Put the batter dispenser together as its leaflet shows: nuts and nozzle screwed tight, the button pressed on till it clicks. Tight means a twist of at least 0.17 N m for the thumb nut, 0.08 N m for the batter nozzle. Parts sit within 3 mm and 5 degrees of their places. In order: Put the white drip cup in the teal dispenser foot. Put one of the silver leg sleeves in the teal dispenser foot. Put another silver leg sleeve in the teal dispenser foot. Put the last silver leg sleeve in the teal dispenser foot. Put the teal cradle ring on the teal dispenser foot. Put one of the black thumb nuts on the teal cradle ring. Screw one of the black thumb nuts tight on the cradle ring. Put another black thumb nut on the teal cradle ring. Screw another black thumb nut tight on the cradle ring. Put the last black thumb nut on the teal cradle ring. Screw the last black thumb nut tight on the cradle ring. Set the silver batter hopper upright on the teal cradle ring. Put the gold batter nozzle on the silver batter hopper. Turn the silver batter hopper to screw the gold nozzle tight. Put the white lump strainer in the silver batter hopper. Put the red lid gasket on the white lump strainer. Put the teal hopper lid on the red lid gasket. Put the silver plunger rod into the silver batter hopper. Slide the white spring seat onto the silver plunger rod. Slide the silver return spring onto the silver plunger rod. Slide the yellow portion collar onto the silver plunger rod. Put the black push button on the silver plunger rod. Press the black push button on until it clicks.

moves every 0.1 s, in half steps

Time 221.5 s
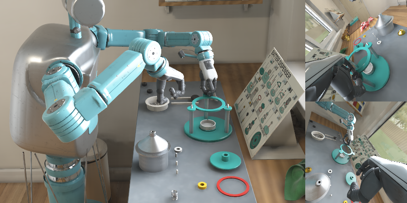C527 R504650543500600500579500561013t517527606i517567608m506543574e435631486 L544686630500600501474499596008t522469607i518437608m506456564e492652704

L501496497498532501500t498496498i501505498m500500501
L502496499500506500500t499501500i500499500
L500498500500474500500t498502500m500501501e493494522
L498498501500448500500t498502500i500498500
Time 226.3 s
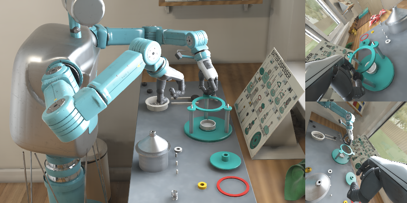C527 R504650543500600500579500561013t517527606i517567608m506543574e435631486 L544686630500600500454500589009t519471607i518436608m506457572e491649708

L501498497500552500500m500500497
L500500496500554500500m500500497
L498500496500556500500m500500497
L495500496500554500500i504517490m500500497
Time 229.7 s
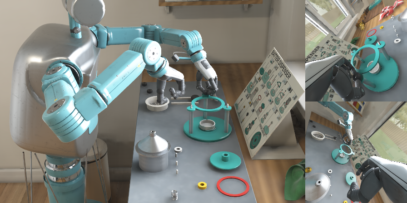C527 R504650543500600500579500561013t517527606i517567608m506543574e435631486 L543686630500600500435500576010t517472606i518436607m506457572e490648710

Lm500500497
L500500500500508500500t502484493i503517491m500500497
L500500500500530500500m500500497
L499500498500540500500m500500497
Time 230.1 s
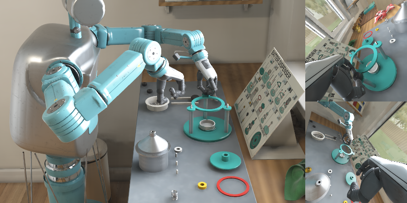C527 R504650543500600500579500561013t517527606i517567608m506543574e435631486 L543686630500600500445500584009t520471606i518436608m506457569e490648709

L498500496498528501500m500500497
hold
L496500497500502500500m500500497
hold
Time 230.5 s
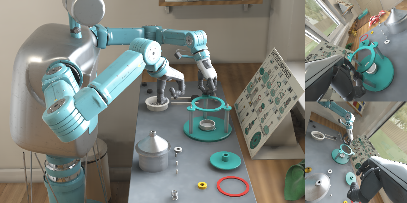C527 R504650543500600500579500561013t517527606i517567608m506543574e435631486 L543686630500600500452500588009t520471606i519437608m507457565e490649708

hold
L496500497500524500500t498484492m500499498
L496500497500544500500
L496500497500536500500
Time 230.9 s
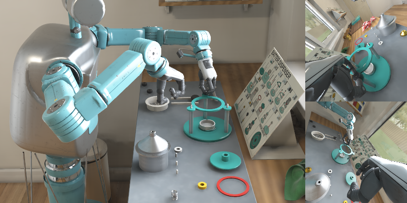C527 R504650543500600500579500561013t517527606i517567608m506543574e435631486 L543686630500600500468500595010t521471607i518436608m507456563e491650707

hold
hold
hold
L499502498500522500500
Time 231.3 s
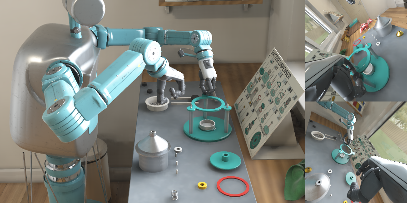C527 R504650543500600500579500561013t517527606i517567608m506543574e435631486 L543686630500600500472500596010t522471607i518436608m507456563e491650706

L498502496500540500500
L498502496500534500500
hold
L500502500
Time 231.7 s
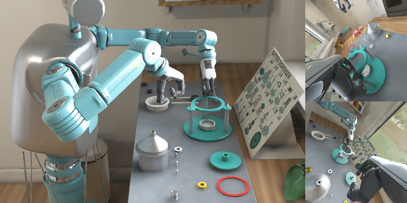C527 R504650543500600500579500561013t517527606i517567608m506543574e435631486 L543686630500600500490500599010t523471607i519436608m507456563e493650702

hold
Lt496488495i502514493m500499500
Lt498496498i500505498m500499500
Lt500501500i500499500m500501500
Lt500502500m500501500
Lt500503500i500498500
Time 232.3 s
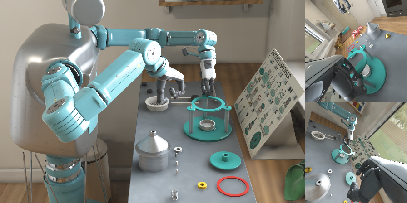C527 R504650543500600500579500561013t517527606i517567608m506543574e435631486 L543686630500600500490500600011t523472607i518436608m507456563e493650702

Lt500503501i500497500
Lt498506501i499493500m500500502
Lt496504500m500500506
Lt496502499m500501508
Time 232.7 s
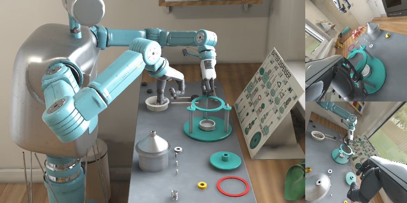C527 R504650543500600500579500561013t517527606i517567608m506543574e435631486 L543686630500600500490500600020t521478607i518430608m507456565e493650702

Lt496500499i499499499m500501507
L500496500m500500505e501490502
L500480500m500499503
L497464504
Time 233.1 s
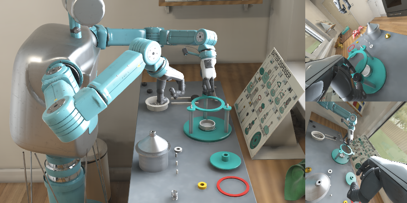C527 R504650543500600500579500561013t517527606i517567608m506543574e435631486 L543684630500600500490500600020t517478606i517429607m507457573e493649702

L482462518500498500500m500500501
L465474541
L448496564500498500500
L436520576501496502500t500501500i500499500
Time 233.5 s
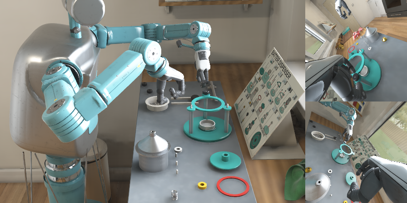C527 R504650543500600500579500561013t517527606i517567608m506543574e435631486 L536679637501600500489500599020t517478606i517429607m507457574e489647712

L435534582501496502500
L435536584501496502500e432512590
L433534583
L433534583501496502500i500499500
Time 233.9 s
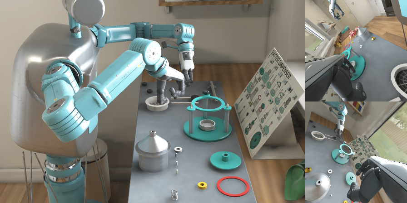C527 R504650543500600500579500561013t517527606i517567608m506543574e435630486 L522686655501600500486500599021t517478606i517428607m507457574e475651731

L436534581
L438532580498496501500t500501500
L436532581498496501500
L435532582501496502500
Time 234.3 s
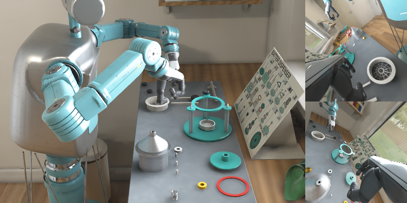C527 R504650543500600500579500561013t517527606i517567608m506543574e435630486 L508693672501600500483500598022t517479606i517427607m507457574e456650746

L434532580501496502500
L435532579501496502500t500501500i500499500
L435532579500496500500
L439530577500496500500t499501500
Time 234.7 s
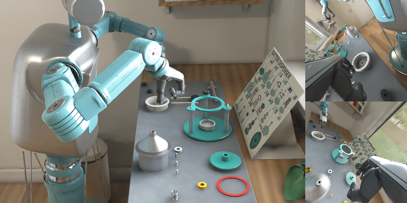C527 R504650543500600500579500561013t517527606i517567608m506543574e435630486 L495700689501600500480500598024t517480606i517426608m507457574e435642754

L449524563
L462518545501498502500
L481510524
hold
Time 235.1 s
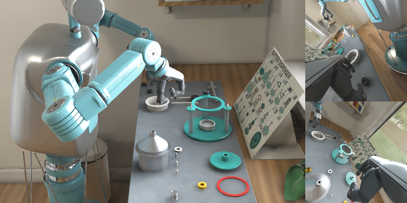C527 R504650543500600500579500561013t517527606i517567608m506543574e435630486 L486704699500600500478500598024t516481606i517426608m507457574e424635755

hold
L500500500
L500502500
L502520499
L501538497
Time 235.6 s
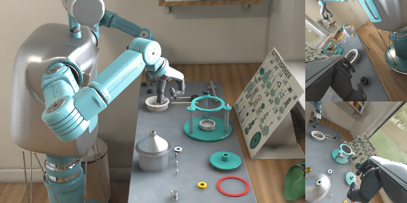C527 R504650543500600500579500561013t517527606i517567608m506543574e435630486 L486705699500600500478500598024t516481606i517426608m507457574e424636755

L502544499
L502540499
L502536499
L502530499
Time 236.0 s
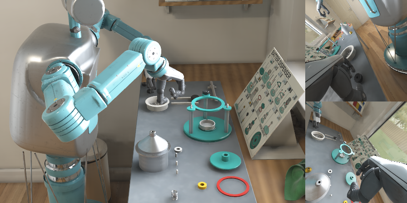C527 R504650543500600500579500561013t517527606i517567608m506543574e435630486 L487714699500600500478500598024t516481606i517426608m507457574e427639755

L500518500
hold
L500500500
Lt500498500i500502500
Lt501492500i501508500
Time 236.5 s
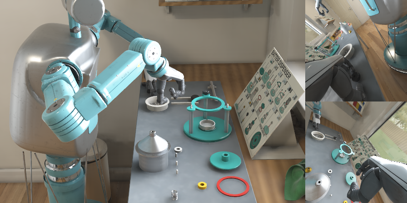C527 R504650543500600500579500561013t517527606i517567608m506543574e435630486 L487716699500600500478500598024t516480606i517426607m507457574e428640755

Lt501489500i501512501
Lt501489500i501511501
Li501505500
Lt500502500i500500499
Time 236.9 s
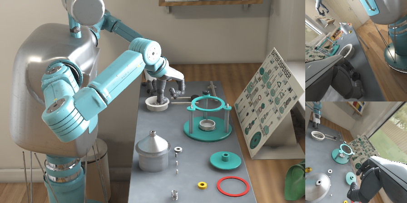C527 R504650543500600500579500561013t517527606i517567608m506543574e435630486 L487716699500600500478500598010t517471607i518436609m507457574e428640755

Lt500504498i501503498m500500499
Lt500501497i501505497m500500497
hold
L500492500t500495499i500505499m500500497
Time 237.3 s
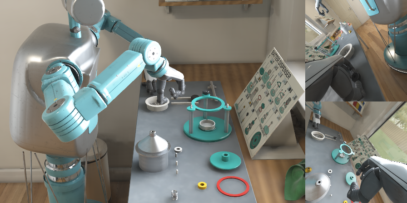C527 R504650543500600500579500561013t517527606i517567608m506543574e435630486 L487716699500600500478500598011t517474605i518438606m507457571e428640755

L500484500m500500497
L503472501t501496499i501505499m500500497
L503464501t501496499i501507498m500500497
L500460500i501507497m500500497
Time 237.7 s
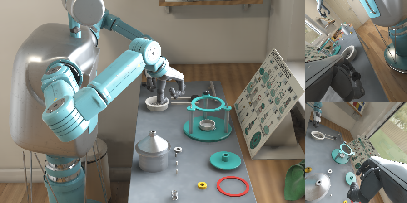C527 R504650543500600500579500561013t517527606i517567608m506543574e435630486 L487711699500600500478500598009t518471606i518437608m507456568e426638755

L500464500m500500497
L500478500
Lt499497498m500499497
hold
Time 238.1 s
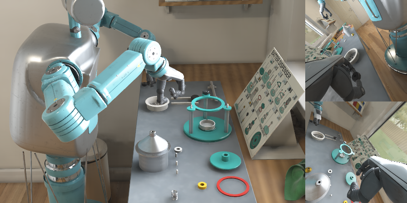C527 R504650543500600500579500561013t517527606i517567608m506543574e435630486 L487706699500600501478499598009t518471607i518437608m507456565e425636755

hold
L508482480500496500500
L517462459500492500500
L526444441500490500500
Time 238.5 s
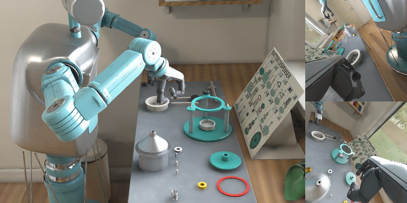C527 R504650543500600500579500561013t517527606i517567608m506543574e435630486 L489702695500600501475500597010t518471607i518437608m507455563e427637755

L529434431500488500500
L531430425500486500500
L532430422497486499500
L531436418497484499500e581520478
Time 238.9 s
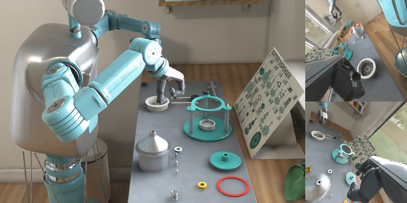C527 R504650543500600500579500561013t517527606i517567608m506543574e435630486 L495688680500600500466500594010t518471607i518437608m507455563e438643753

L532446415500484500500e592516470
L538464408500484500500e602518458
L540482400498486501500
L541492397497486499500
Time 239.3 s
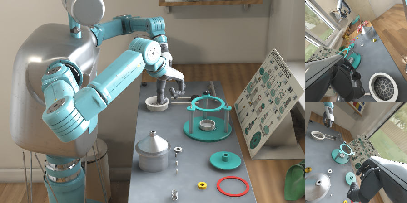C527 R504650543500600500579500561013t517527606i517567608m506543574e435631486 L503680660500600500456500590010t518471607i518437608m507455563e460647744

L541496397499486498500
L539500398499484498500
L538500396499484498500
L541500397499486498500
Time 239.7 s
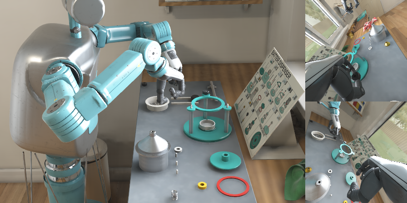C527 R504650543500600500579500561013t517527606i517567608m506543574e435631486 L511679638500600500446500584010t518471607i518437608m507455563e479650726

L541498397499486498500e563494406
L542498399499486498500
L541500402499486498500
L538504405500486500500
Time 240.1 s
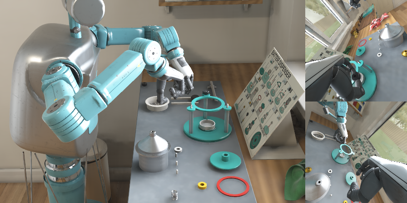C527 R504650543500600500579500561013t517527606i517567608m506543574e435631486 L520679617500600500438500579010t518471607i518437608m507455563e492649705

L535506412499486498500
L525516435499490498500
L516526462499494498500
L509520486
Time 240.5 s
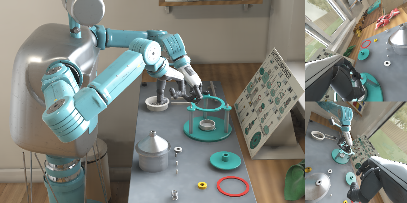C527 R504650543500600500579500561013t517527606i517567608m506543574e435631486 L525681602501600500432500574010t518471607i518437608m507455563e495649690

hold
L501502502
hold
hold
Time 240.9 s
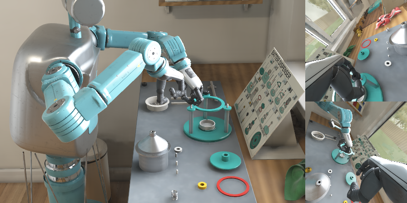C527 R504650543500600500579500561013t517527606i517567608m506543574e435631486 L526683602501600500432501574010t518471607i518437608m507455563e495650690

L500500500
L500504500498500501500
L501510497497500499500
L502514499
L500516500501500502500
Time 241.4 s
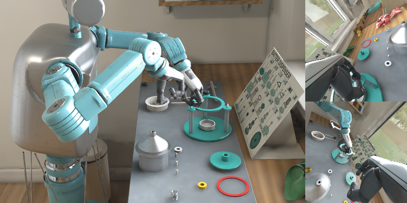C527 R504650543500600500579500561013t517527606i517567608m506543574e435631486 L526684602501600499432502574010t518471607i518437608m507455563e495652690

L500514500502500504500
hold
hold
hold
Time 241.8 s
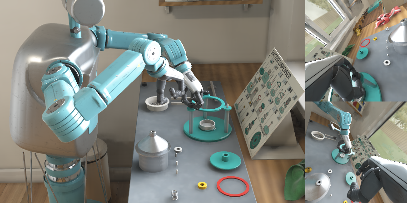C527 R504650543500600500579500561013t517527606i517567608m506543574e435631486 L526686602500600500432500574010t518471607i518437608m507455563e495652690

L502502499502542499500
L501502497502584499500
L503500496500602500500
L501502497500604500500
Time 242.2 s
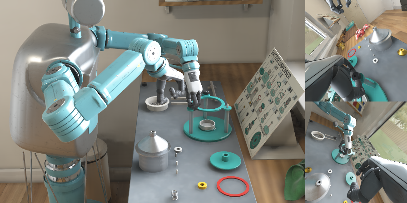C527 R504650543500600500579500561013t517527606i517567608m506543574e435631486 L526686601500600501483499599010t518471607i518437608m507455563e495652689

L501502497500606500500t498498498i501508496
L500502496501608502500
L498502496498600501500
L498502496500590500500e495452401
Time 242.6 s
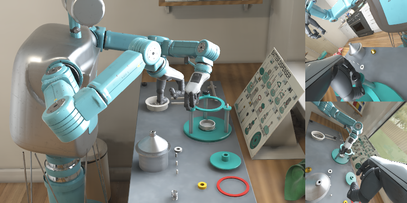C527 R504650543500600500579500561013t517527606i517567608m506543574e435631486 L526686600500600499554501584010t518471606i518438607m507455563e496650673

L499500498502576499500t499498499i501505498e489440402
L500498500502542499500t500499500i500502500
L502498499502502499500t500501500i500499500e498484496
L503498501502460499500t500502500i500499500e512496561
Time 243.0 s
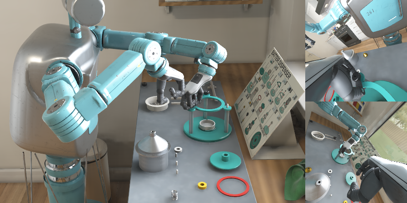C527 R504650543500600500579500561013t517527606i517567608m506543574e435631486 L526686600500600500570500572011t518472607i518436608m507455563e495642661

L501500502502430499500t500503500i500498499
L500500504500412500500t500503500i500498499
L502500504498400501500t499505501i499496500
L502498504497398499500t499502499
